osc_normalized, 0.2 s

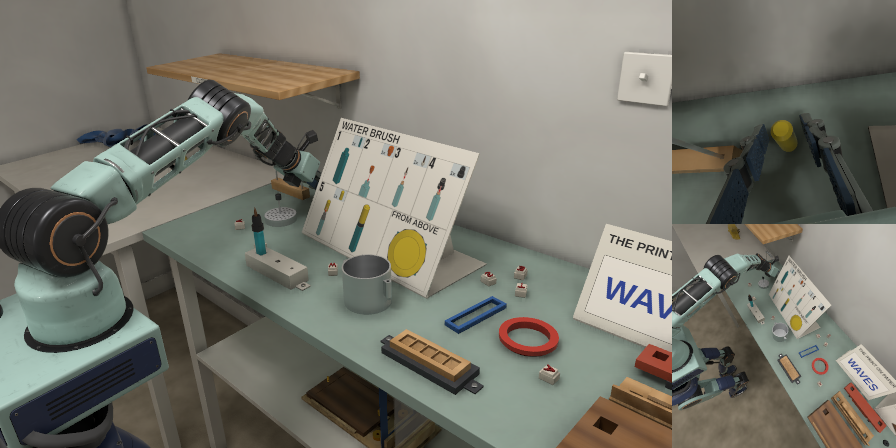R 828 303 44, 72 9 -69, 13 -99 0, 46. Base. Camera -188 -777 638, 63 65 -43, 70 -72 -7

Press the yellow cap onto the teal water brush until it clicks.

[0.011, 0.000, -0.015, 0.000, 0.006, -0.002, 0.34, 0.000, 0.000, 0.000]
